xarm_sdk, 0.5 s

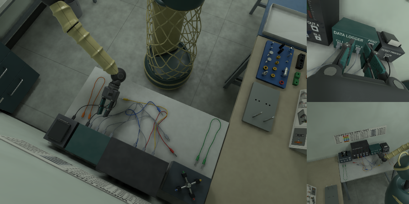R 619 -730 131, 68 -65 -34, -69 -72 -1, 27. Base. Camera 983 -580 1175, -30 13 -95, 34 94 2
arm.set_servo_cartesian([618.9, -730.2, 131.4, -179.1, -70.3, -44.6])
arm.set_gripper_position(206)
base.move(0.0, 0.0, 0.0)

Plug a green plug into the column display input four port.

arm.set_servo_cartesian([673.5, -628.4, 154.9, -179.9, -70.5, -43.8])
base.move(0.1, 0.0, 0.0)
